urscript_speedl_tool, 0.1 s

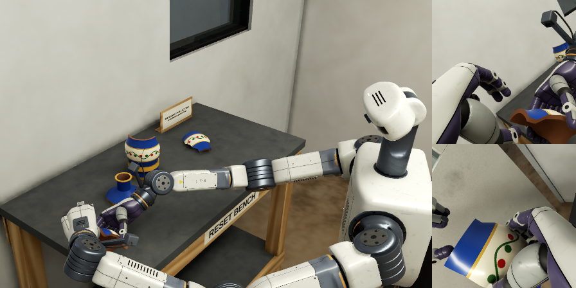R -254 875 1017, -13 29 -95, -90 37 24, 82, tips 15 -7 124, 20 89 125, 4 91 125, -13 94 121, -28 88 110. L -277 800 979, -10 76 64, 32 64 -70, 44, tips 15 -17 124, 24 -76 126, 6 -77 126, -10 -40 66, -21 -39 60. Base. Camera 1879, 2 49 87, 100 -4 0

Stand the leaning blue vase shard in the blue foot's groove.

speedl(in_tool([0.000, 0.000, 0.000, 0.00, 0.00, 0.00]), a=5) # right
rq_move(75) # right
set_thumb([0.000, 0.000, 0.000]) # right
set_index([0.000, 0.000, 0.000]) # right
set_middle([0.000, 0.000, 0.000]) # right
set_ring([0.000, 0.000, 0.000]) # right
set_little([0.000, 0.000, 0.000]) # right
speedl(in_tool([0.000, -0.001, -0.005, 0.00, 0.00, 0.00]), a=5) # left
rq_move(137) # left
set_thumb([0.000, 0.000, 0.000]) # left
set_index([0.000, 0.000, 0.000]) # left
set_middle([0.000, 0.000, 0.000]) # left
set_ring([0.000, 0.000, 0.000]) # left
set_little([0.000, 0.000, 0.000]) # left
set_base([-0.004, 0.004, -0.17])
